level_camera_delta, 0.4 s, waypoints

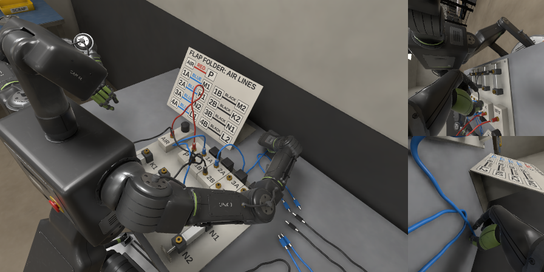R 328 820 749, 40 82 42, -72 0 69, 6, tips 15 32 124, 16 61 126, 6 44 75, -10 40 66, -22 39 59. L -301 615 754, 61 79 -8, 13 0 99, 13, tips 15 -27 124, 15 -67 125, 6 -44 74, -10 -41 66, -21 -39 60. Base. Camera 826, 4 71 70, 100 -6 0

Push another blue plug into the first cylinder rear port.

R500500500500500500494t500506500i501492500m500500500r500500500l501500500 L500500500500500500499t500500500i500500500m500500500r500500499l500500500 B500500500
